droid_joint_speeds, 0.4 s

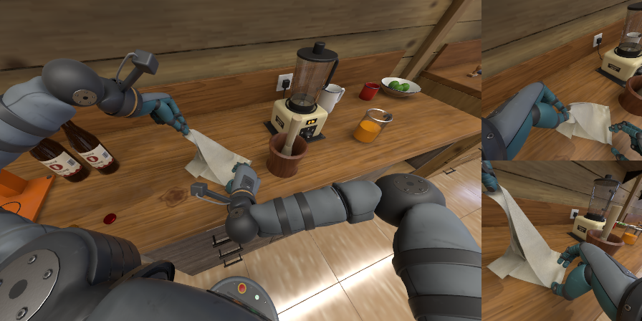R joints 86 -6 -112 114 -163 88 -37, 371 182 63, 29 50 -82, 95 -6 30, 40, tips 15 19 124, 24 74 125, 6 74 125, -10 40 66, -21 39 60. L joints 97 103 -72 131 84 -72 69, 375 324 213, 22 -37 -90, -86 -51 0, 0, tips 15 -39 125, 16 -52 126, 6 -45 63, -10 -43 56, -22 -42 51. Torso joints 731. Camera 124 37 488, 59 28 -76, 43 -90 0

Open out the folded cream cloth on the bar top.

[-0.05, -0.23, -0.07, -0.19, -0.01, 0.15, 0.25, 0.58, 0.000, 0.000, 0.000, 0.000, 0.000, 0.000, 0.000, 0.000, 0.000, 0.000, 0.000, 0.000, 0.000, 0.000, 0.000, 0.01, -0.05, 0.04, 0.01, 0.02, -0.06, 0.01, 1.00, 0.000, 0.000, 0.000, 0.000, 0.000, 0.000, 0.000, 0.000, 0.000, 0.000, 0.000, 0.000, 0.000, 0.000, 0.000, 0.003]
